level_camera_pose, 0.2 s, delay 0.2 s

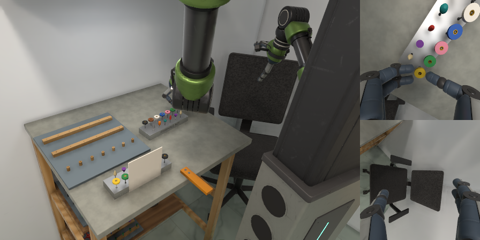R 360 369 1025, -16 65 74, -7 -76 65, 126, tips 0 -75 146, 12 74 147, -12 74 147. L 40 577 961, 0 100 0, -97 0 23, 20, tips 0 19 129, 12 -19 131, -12 -18 130. Base. Camera 629, 5 55 83, 100 -9 0
R590592506484565574493424565126t500500500i500500500m500500500 L510644490500600500403500523020t500500500i500500500m500500500 B500500500

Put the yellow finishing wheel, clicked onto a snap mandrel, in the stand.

R590592506485565574493424565126 L510630488500600500403500523024t500502500i500499499m500498500
